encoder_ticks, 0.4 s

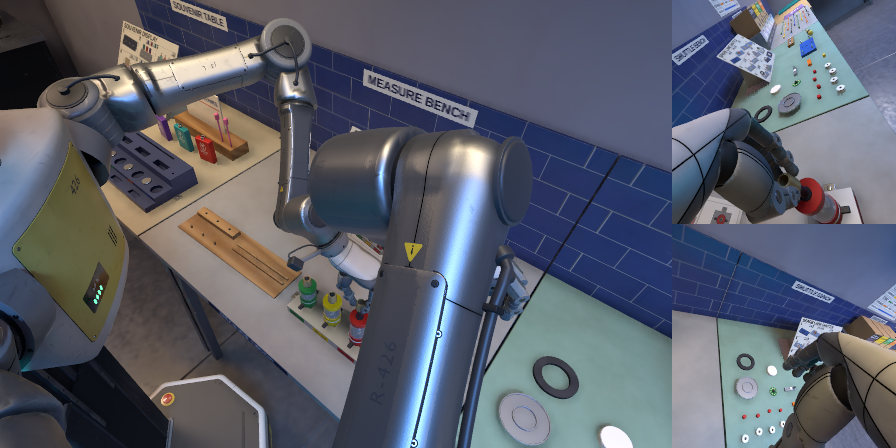R joints 76 63 -35 105 -110 100 -130, 601 -207 498, 0 0 -100, 100 0 0, 104, tips 9 -10 133, 25 112 135, 7 113 135, -11 113 131. L joints 91 43 -118 122 18 -48 109, 559 5 177, 2 -5 -100, -86 50 -4, 11, tips 16 -35 134, 26 -61 135, 6 -64 135, -11 -46 60. Torso joints 868. Base. Camera 429 -441 892, 12 69 -72, 99 -16 1
2915,2764,1650,3244,799,3184,573,104,9,-10,133,25,112,135,7,113,135,-11,113,131,3082,2537,705,3436,2249,1507,3284,11,16,-35,134,26,-61,135,6,-64,135,-11,-46,60,868,0,0,2048

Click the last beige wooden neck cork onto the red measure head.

2916,2764,1650,3242,799,3185,572,104,9,-10,133,25,112,135,7,113,135,-11,113,131,3073,2534,709,3428,2249,1515,3283,0,16,-54,127,24,-50,132,6,-55,131,-11,-46,60,868,0,0,2048
